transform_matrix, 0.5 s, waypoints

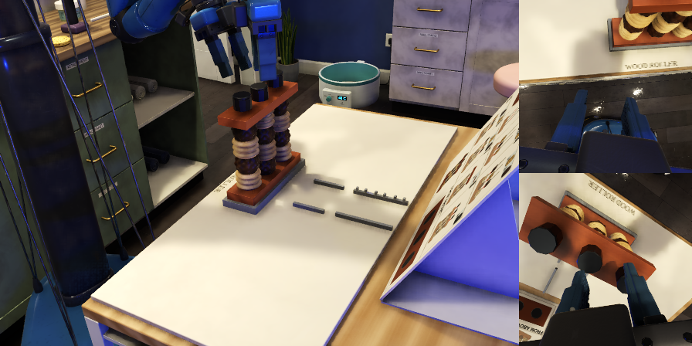R 602 151 233, 0 0 -100, -84 55 0, 42. L 446 218 182, 42 0 -91, 0 -100 0, 41. Base. Camera 1271 -483 559, -64 58 -50, 70 71 -7
right matrix: -0.547 -0.837 -0.004 0.602 -0.837 0.547 -0.001 0.151 0.003 0.003 -1.000 0.233; gripper: 0.042
left matrix: 0.907 0.004 0.422 0.446 0.004 -1.000 0.001 0.218 0.422 0.001 -0.907 0.182; gripper: 0.041
base: 0.000 0.000 0.000

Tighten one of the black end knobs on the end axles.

right matrix: -0.420 -0.907 -0.005 0.593 -0.907 0.420 -0.003 0.181 0.005 0.003 -1.000 0.232
left matrix: 0.907 0.006 0.421 0.446 0.006 -1.000 0.003 0.218 0.421 0.000 -0.907 0.182
